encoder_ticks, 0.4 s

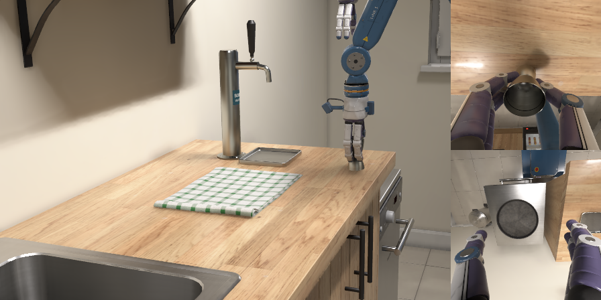R joints 164 1 83 -1 -80 -90, 533 -233 1226, 0 0 -100, 0 100 0, 126, tips 0 -75 146, 12 74 147, -12 74 147. L joints 156 -4 132 15 -25 77, 407 205 956, -1 -5 -100, 0 -100 5, 19, tips 0 19 145, 12 -19 147, -12 -15 146. Torso joints 729. Camera 76 1709 1340, 40 -88 -23, -91 -41 -4
3914,2063,2996,2034,1141,1021,126,0,-75,146,12,74,147,-12,74,147,3828,2003,3547,2223,1766,2929,19,0,19,145,12,-19,147,-12,-15,146,729

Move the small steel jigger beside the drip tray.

3913,2062,2995,2034,1141,1021,126,0,-75,146,12,74,147,-12,74,147,3779,1924,3398,2307,1652,2914,4,0,13,143,12,-12,145,-12,-13,146,729
